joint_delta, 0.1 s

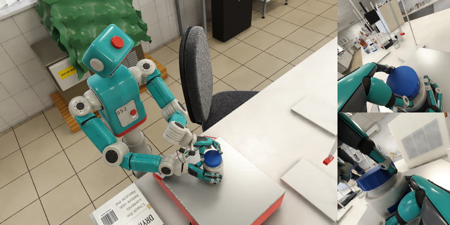R joints 55 1 -57 56 -154 5 -79, 482 114 181, 19 97 -13, 98 -20 0, 63, tips 10 -20 74, 14 82 76, 3 82 75, -8 83 72, -19 80 59. L joints 66 -1 -31 70 -20 -112 97, 476 113 232, 41 0 -91, -19 -98 -9, 55, tips 10 2 82, 16 -66 83, 4 -61 83, -6 -28 37, -15 -27 33. Torso joints 415. Camera 869 -205 1001, -62 31 -72, 58 80 -16

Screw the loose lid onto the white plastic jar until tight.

R499499501500499500500500t500500500i500502498m500500499r500500500l500501500 L499500501499501501501485t499490501i500502501m499506500r500501500l500500500
